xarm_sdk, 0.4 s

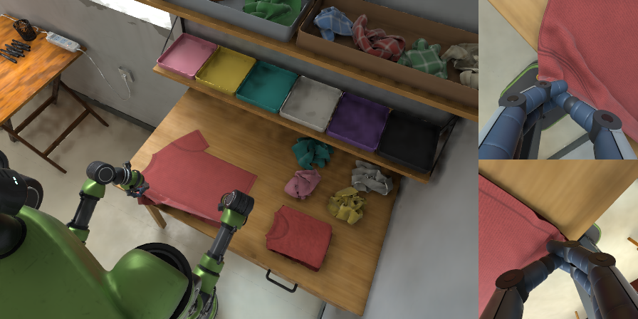R 415 -166 830, -29 0 -96, -68 -71 20, 0, tips 0 2 143, 12 -4 144, -12 3 148. L 356 201 861, 4 0 -100, 68 -73 3, 0, tips 0 1 145, 12 2 145, -12 -7 148. Base. Camera 79 -384 2017, 45 22 -86, 46 -89 1
right.set_servo_cartesian([414.6, -166.5, 829.6, 168.1, 11.6, -46.4])
right.set_gripper_position(0)
right.move_thumb(0.0, 1.7, 142.9)
right.move_index(11.5, -4.2, 143.6)
right.move_middle(-11.5, 3.5, 147.8)
left.set_servo_cartesian([356.4, 200.7, 861.3, 178.5, -2.0, 43.1])
left.set_gripper_position(0)
left.move_thumb(0.0, 1.2, 144.8)
left.move_index(11.5, 1.6, 144.6)
left.move_middle(-11.5, -6.7, 148.0)
base.move(0.0, 0.0, 0.0)

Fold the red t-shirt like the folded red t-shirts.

right.set_servo_cartesian([426.1, -166.7, 827.9, 162.2, 17.1, -47.5])
right.move_thumb(0.0, 26.6, 124.7)
right.move_index(11.5, -20.9, 132.9)
right.move_middle(-11.5, -23.4, 131.5)
left.set_servo_cartesian([409.1, 204.2, 865.2, 186.1, 5.4, 46.2])
left.move_thumb(0.0, -28.1, 124.1)
left.move_index(11.5, 20.4, 132.2)
left.move_middle(-11.5, 21.6, 131.8)
base.move(-0.1, 0.0, 0.0)
